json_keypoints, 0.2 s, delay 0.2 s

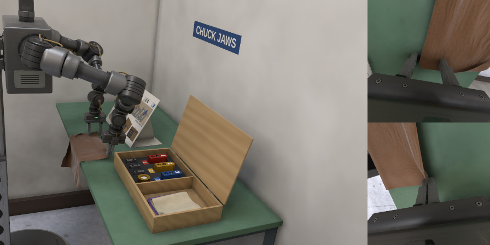R 404 -119 34, -14 18 -97, 99 0 -14, 2. L 398 179 13, 0 0 -100, -100 0 0, 51. Base. Camera -55 -1774 880, 43 83 -35, 90 -42 12
{"right": {"points": [420.4, -139.9, 151.1, 392.9, -118.6, 35.7, 414.5, -118.5, 32.7]}, "left": {"points": [397.6, 179.0, 133.3, 362.7, 178.8, 13.2, 433.2, 178.9, 13.4]}, "base": [0.0, 0.0, 0.000]}

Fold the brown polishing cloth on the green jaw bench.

{"right": {"points": [421.2, -139.6, 151.0, 394.7, -118.3, 35.5, 414.5, -118.3, 32.7]}, "left": {"points": [398.6, 179.6, 133.2, 364.8, 179.2, 12.8, 435.0, 179.3, 13.6]}}
